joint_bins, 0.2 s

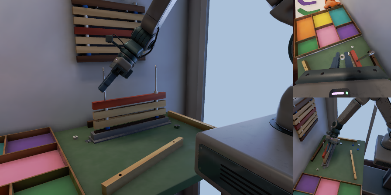R joints -9 35 11 107 64 34 64, 559 294 208, 13 66 -74, 98 -19 0, 15. Torso joints 580. Base. Camera -103 461 315, 87 -45 -21, -46 -89 -1

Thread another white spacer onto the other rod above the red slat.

128 122 119 107 100 162 146 26 128 128 128 128
